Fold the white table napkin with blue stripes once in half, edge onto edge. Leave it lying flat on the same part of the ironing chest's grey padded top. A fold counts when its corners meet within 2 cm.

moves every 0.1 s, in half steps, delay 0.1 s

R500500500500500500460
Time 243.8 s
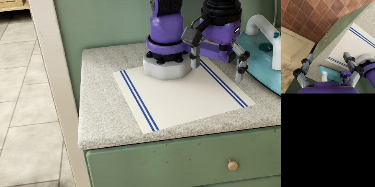C534 R531583395500600500421500562082

R483514505500510500460
R455538510502526500460
R438552516502534500500
R439552523502534500500
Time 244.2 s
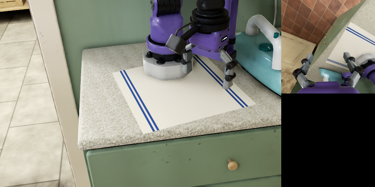C534 R525588396500600501430500571082

R444548526502530502460
R448546527504528503460
R454544528502526502470
R458540528502524500500
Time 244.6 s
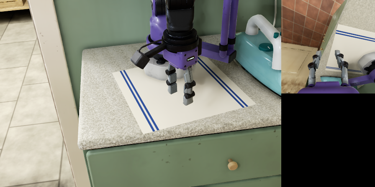C534 R513599402501600502448498585042

R462536527502520500500
R467532524500518502500
R470528521498516502500
R472524517498514502500
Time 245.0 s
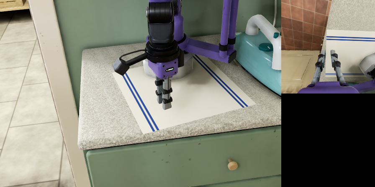C534 R505607408501600502462498592014

R475520513498512502500
R478516508496512501500
R480516506496508501500
R482518507
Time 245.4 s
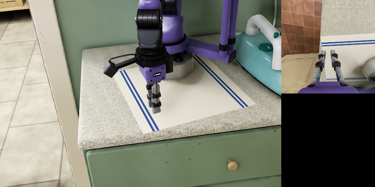C534 R500611410500600499470501596014

R484522507
R486524508502498500500
R493516507
R497506504
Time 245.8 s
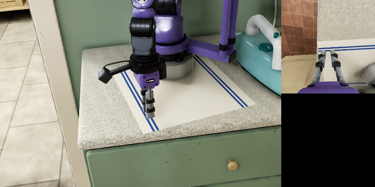C534 R496616412500600500470500595014

hold
hold
R500514500
R500526502
R498526502
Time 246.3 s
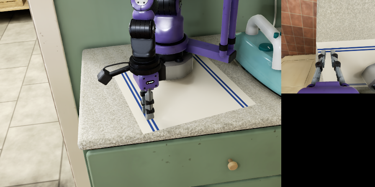C534 R496618412500600500470500595014

R498518502
R500512502
R500506500
R492504498500502500500
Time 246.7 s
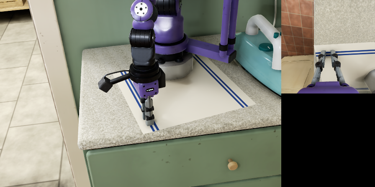C534 R496622412500600500470500595014

R483504495500504500500
R471504490500506500500
R462504486500508500500
R454504485500510500500
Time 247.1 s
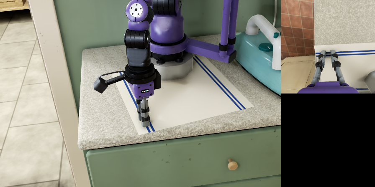C534 R492622411500600500473500596014

R450504482500512500500
R447504481500512502500
R447504481500512502500
R450504482500512500500
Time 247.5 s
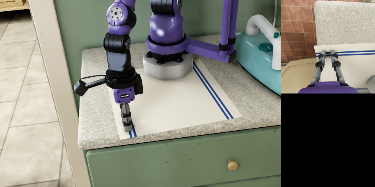C534 R482622408500600500481500598014

R458504486500510500500
R467504490500508502500
R477504492
R489504496500502500500
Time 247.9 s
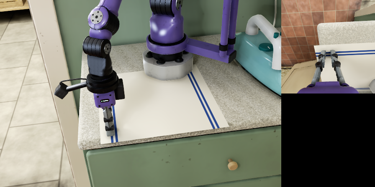C534 R473622405500600500488500599014

R496504499
hold
hold
R500494500500500500526
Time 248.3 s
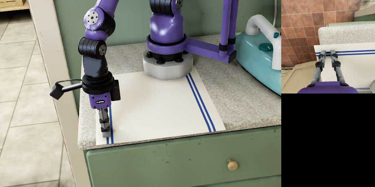C534 R471622404501600500489500599014

R504484499502500500500
R527484497511500496500
R554488494522500492500
R576488488530502492500
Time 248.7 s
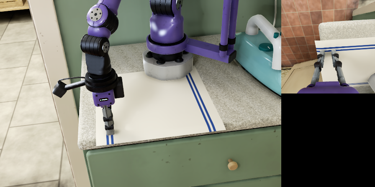C534 R475619404503600506489495599028

R589488485534502492500
R588490487531500496500
R578496489527500499500
R563500490526500501500
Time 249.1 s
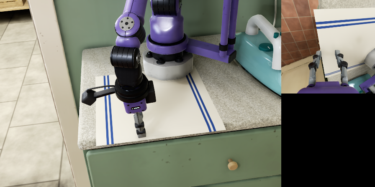C534 R494617400506596529489472595040

R549502491526500501500
R529506487526502501500
R515508485527502499500
R506512489525502499500
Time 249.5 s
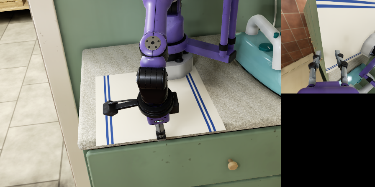C534 R503617398505588548490453588040

R503514494522502500500
R502516500520502500500
R501516506518502501500
R498514510514500501500
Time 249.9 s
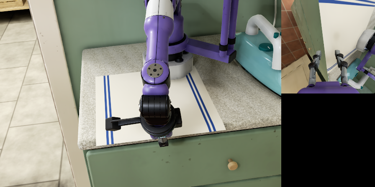C534 R504620397506578562491439579040

R496514511512500500500
hold
R500502502502500500500
R500500500
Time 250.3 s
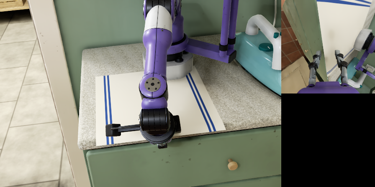C534 R503623399506574567492433574040

hold
R500500500500500500460
hold
hold
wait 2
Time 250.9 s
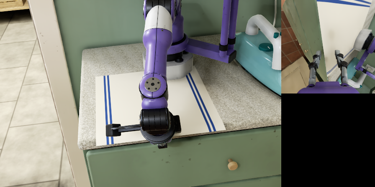C534 R503623399506574567492433574040

hold
hold
hold
hold
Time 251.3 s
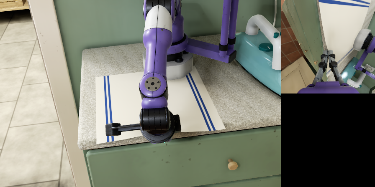C534 R503622399506573568492433573002

hold
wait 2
R502494500484500499500
R503482505470500496500
R502476513466500495500
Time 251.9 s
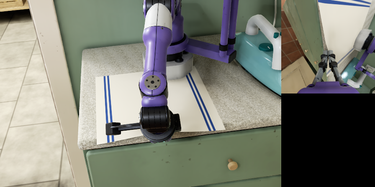C534 R503622399506576565491436576002

R497474516466498495500
R496472522466498495500
R497472526468500496500
R496474530468500496500
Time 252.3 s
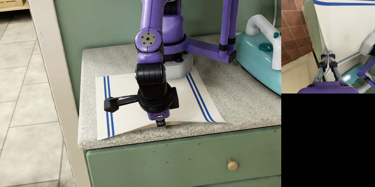C534 R503616402508590542489459590002

R495476534470500496500
R494480540471500494500
R494486544473500495500
R495494548477500493500
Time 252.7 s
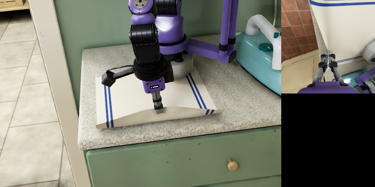C534 R502611410511598519488483598002

R494502554481500492500
R490512561488502489500
R489520569494500487500
R489520577503500484500
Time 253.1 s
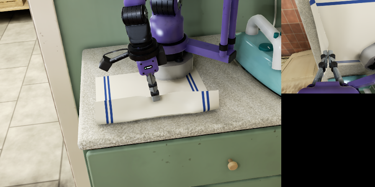C534 R501611421517598503488499599002

R488516581509500485500
R489514577518500489500
R491514568524500492500
R492520551521500496500
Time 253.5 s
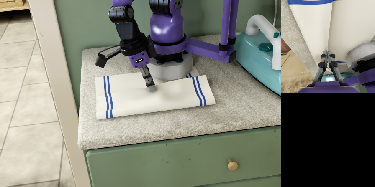C534 R498615438528596507488496599002

R495526536516500501500
R498526520
R499520506
R500510490500500500500
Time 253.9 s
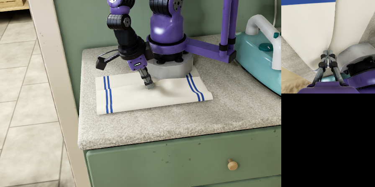C534 R497620447529594518489485598002

R503502474496500499500
R506502460492500500500
R508502447490500500500
R508502436488500500500
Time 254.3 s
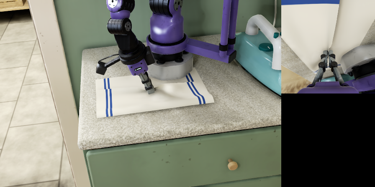C534 R498621442529595516488487598002

R509502434487500502500
R508502436487500502500
R509502441488500500500
R507502452490500500500
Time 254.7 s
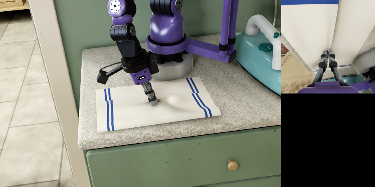C534 R500621428528596508488495599002

R504502468
R501502484496500499500
hold
hold
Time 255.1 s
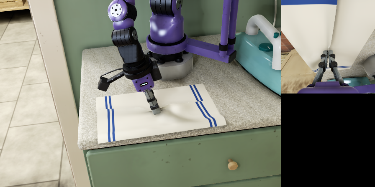C534 R501622421528596504488500599002

R500502500
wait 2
R500484502
R498468512500498500500
R494464544504496501500
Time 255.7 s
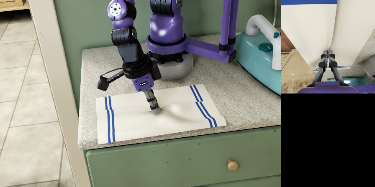C534 R501620421528596503488500599002

R489468575508498502500
R487482589510500502500
R487494587512500502500
R493500556
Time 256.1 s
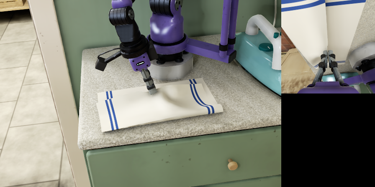C534 R499614434527596507487497599002

hold
hold
hold
hold
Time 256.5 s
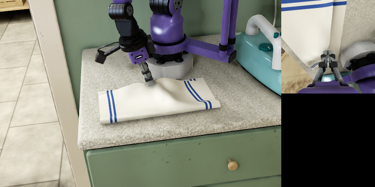C534 R498614441526596510487493599002

hold
R501512515509500498500
R501526527517498497500
R502532531518498500500
R503528529516498499500
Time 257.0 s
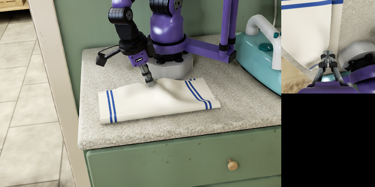C534 R498617444528595516486487598002

R502516519510500500500
R501506506504500501500
hold
hold
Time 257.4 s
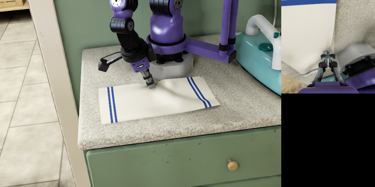C534 R499621448528593524485479597002

hold
hold
R500500500500500500538
hold
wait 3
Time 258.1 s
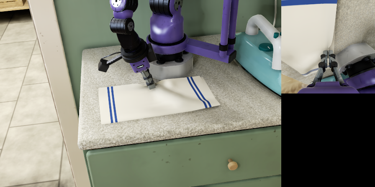C534 R499621448528593524485479597006

hold
R500498500
R495480495
R486462487
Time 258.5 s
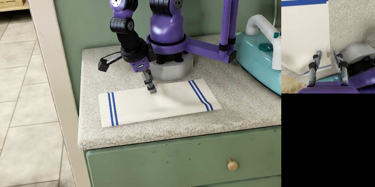C534 R498620448527593524485479597040

R472454474
R460450464502500498500
R444448451500500500500
R434448440498500502500
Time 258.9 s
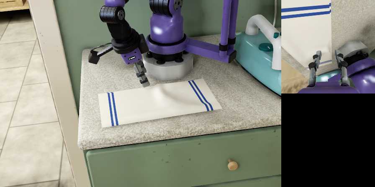C534 R493611443528593525485479597040

R433456438498500502500
R434464440
R438476443
R438488443500500500500
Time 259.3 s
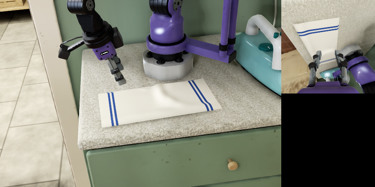C534 R478601430527593523485480597040

R436502443
R439514447502500500500
R462514466
hold
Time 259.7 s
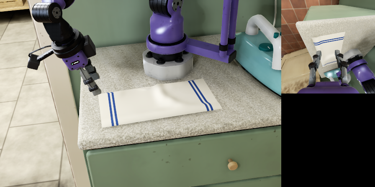C534 R465600418528593525485479597040

hold
hold
R522500504498500500500
R545502511496500499500
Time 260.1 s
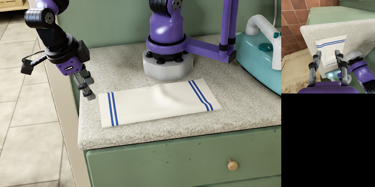C534 R463601417527593525485479597040

R560504516496500501500
R570506520496500501500
R579506522494500501500
R587506523494500499500
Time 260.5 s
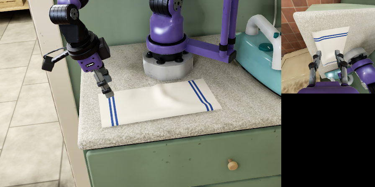C534 R476602420527594522485482597040

R589506523494500499500
R589506523494500499500
R585506523494500499500
R575504521496500499500
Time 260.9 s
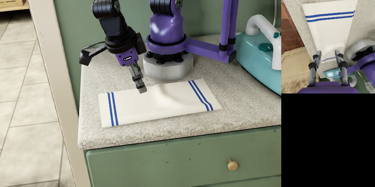C534 R495603425526595517485486598040

R564504518496500499500
R552504514
R531502508
hold
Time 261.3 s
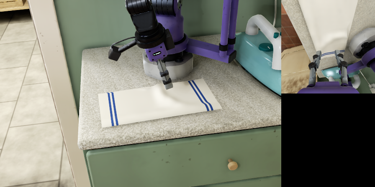C534 R509605428525596514485489598040

hold
hold
R502484480500500500540
R506466458500500500540
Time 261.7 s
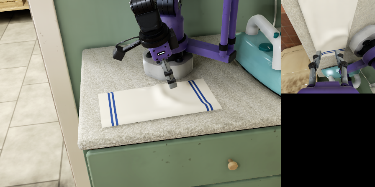C534 R510605429526596514485489598040

R509456445500500500540
R508454438500500500540
R507456442500500498525
R507464454
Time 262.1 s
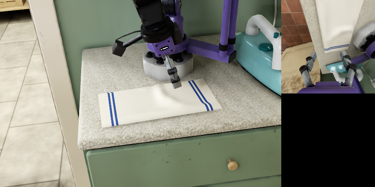C534 R512596418525596515485489598077

R503480474498500500500
hold
R500500498
hold
